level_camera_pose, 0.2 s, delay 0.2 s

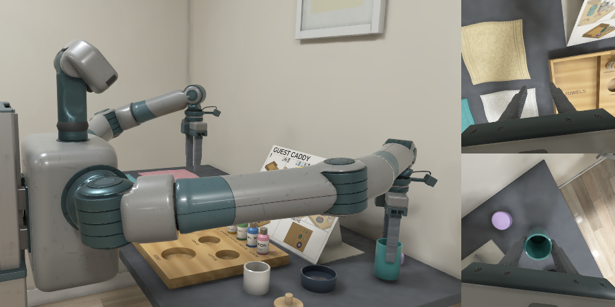R 423 448 1090, 0 100 0, -21 0 -98, 63. L -126 345 1590, -1 100 0, 47 1 -88, 60. Base. Camera 1324, 1 18 98, 100 -3 0
R606612523500600500479500402063 L469586647499600500547501412060 B500500500

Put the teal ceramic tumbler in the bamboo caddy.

R595596520500600500479500402057 L468586647
